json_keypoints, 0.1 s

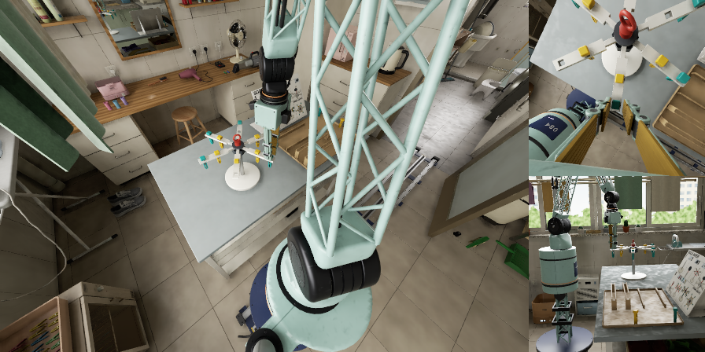R 446 -196 1108, -1 2 -100, 39 -92 -2, 31. Base. Camera 40 163 1643, 48 -38 -79, -62 -78 0
{"arm": {"points": [446.4, -199.0, 1228.2, 435.8, -173.0, 1108.8, 455.6, -219.8, 1107.7]}, "base": [0.0, 0.0, 0.000]}

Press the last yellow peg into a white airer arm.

{"arm": {"points": [447.7, -216.6, 1249.2, 436.7, -190.5, 1129.8, 457.2, -237.6, 1128.7]}, "base": [0.1, 0.1, 0.000]}
